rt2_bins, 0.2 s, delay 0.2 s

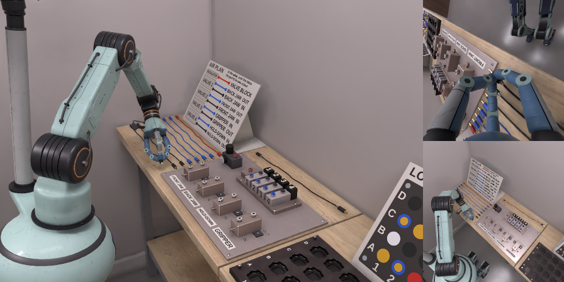R 348 175 44, -23 -69 -68, 21 65 -73, 0, tips 0 -1 143, 10 3 145, -10 3 145. Camera -279 -1015 755, 53 73 -44, 81 -59 -2

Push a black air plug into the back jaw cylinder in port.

0 128 128 121 128 128 128 218 128 128 128 128 128 128 128 128 128
